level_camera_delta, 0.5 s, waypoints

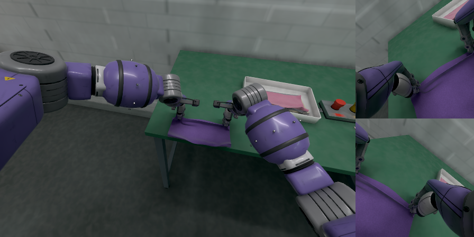R 196 509 402, -3 99 -13, 21 14 97, 0, tips 15 42 124, 24 47 125, 7 49 126, -11 43 55. L 7 509 436, -3 99 -13, -21 -13 -97, 0, tips 16 -46 123, 26 -50 126, 6 -47 125, -10 -43 56. Base. Head 12 50. Camera 541, 0 77 64, 100 0 0

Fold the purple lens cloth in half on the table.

R500506502500500500500t506544472i492480489m496477484r500500500 L500506504500500500500t506461474i490524488m497521485r500501501 B501500500
